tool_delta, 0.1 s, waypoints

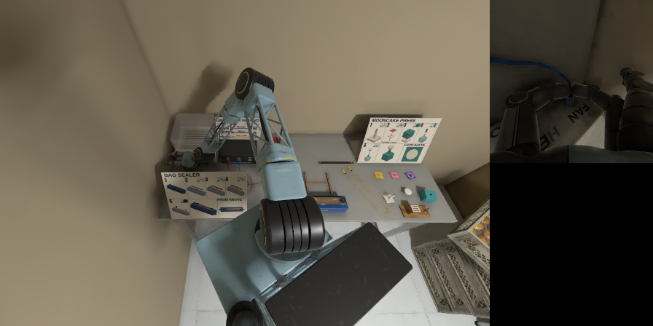R -394 1057 667, -65 72 22, -74 -67 0, 0, tips 0 -14 157, 30 95 176, 0 9 160, -30 95 176. Base. Head -32 57. Camera 1096, 0 84 54, 100 0 0

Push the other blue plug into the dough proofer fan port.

R502500500500500500503t500495500i500524486m500506499r500523486 B500500500 E502500
